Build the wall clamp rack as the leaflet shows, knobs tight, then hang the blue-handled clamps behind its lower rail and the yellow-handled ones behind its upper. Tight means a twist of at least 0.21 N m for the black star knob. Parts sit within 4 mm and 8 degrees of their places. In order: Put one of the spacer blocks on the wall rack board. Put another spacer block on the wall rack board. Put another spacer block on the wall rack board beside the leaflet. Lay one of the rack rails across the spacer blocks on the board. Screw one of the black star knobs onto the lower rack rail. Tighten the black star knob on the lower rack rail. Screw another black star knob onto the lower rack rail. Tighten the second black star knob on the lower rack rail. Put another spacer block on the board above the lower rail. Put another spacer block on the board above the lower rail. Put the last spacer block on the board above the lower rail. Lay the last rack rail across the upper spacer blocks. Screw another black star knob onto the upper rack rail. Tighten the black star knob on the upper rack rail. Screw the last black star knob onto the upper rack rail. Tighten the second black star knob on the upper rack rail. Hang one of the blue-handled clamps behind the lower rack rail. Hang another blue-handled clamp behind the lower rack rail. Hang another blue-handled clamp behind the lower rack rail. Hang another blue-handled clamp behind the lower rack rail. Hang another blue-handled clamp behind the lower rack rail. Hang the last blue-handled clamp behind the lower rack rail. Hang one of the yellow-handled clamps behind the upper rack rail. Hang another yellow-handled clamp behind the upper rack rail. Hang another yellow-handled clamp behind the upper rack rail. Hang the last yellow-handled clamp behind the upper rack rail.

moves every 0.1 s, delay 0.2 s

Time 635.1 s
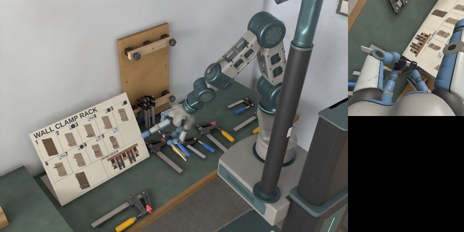C538 R495731522443582509452458577048t500466658i627500635m500533657r454500665e579625526

R514486516503493511500e534499502
R514485518503492510500e531499503
R512485521503492510500e528498503
R512485523503493510500e523499502
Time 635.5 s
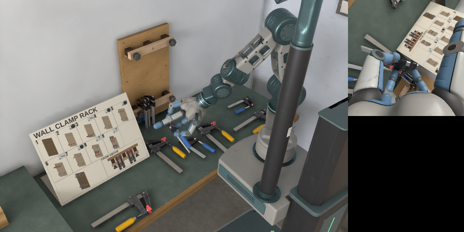C538 R500726527431572506451448570048t500466658i627500635m500533657r454500665e593624527

R512485523503493510500e519501503
R510486524503492511500e513503506
R509487525503492511500e507506510
R508487526503492511500e503509515
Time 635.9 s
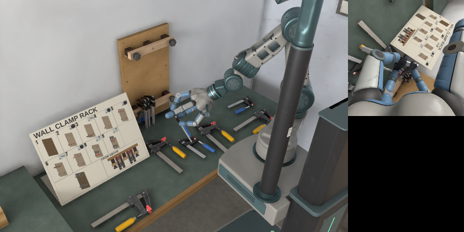C538 R505719538419559500453436561048t500466658i627500635m500533657r454500665e602624529

R506488526503492511500e500512521
R505490527503492511500e498515528
R503491528503493511500
R500491532503494510500
